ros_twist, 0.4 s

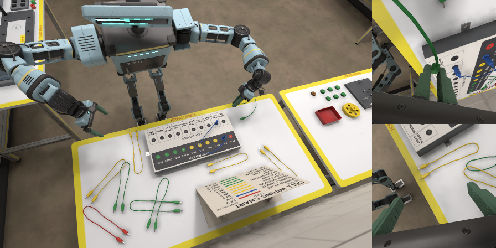R 473 -271 213, 15 45 -88, 95 -31 0, 110. L 496 444 120, 10 -52 -84, 85 -40 35, 12. Base. Camera 988 -89 1056, -42 20 -88, 32 95 7

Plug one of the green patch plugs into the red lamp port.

right_twist: {linear: {x: 0.000, y: 0.000, z: 0.000}, angular: {x: 0.00, y: 0.00, z: 0.00}}
right_gripper: {position: 0.110}
left_twist: {linear: {x: -0.013, y: -0.060, z: 0.030}, angular: {x: 0.32, y: -0.39, z: -0.44}}
left_gripper: {position: 0.000}
cmd_vel: {linear: {x: 0.000, y: 0.000}, angular: {z: 0.000}}
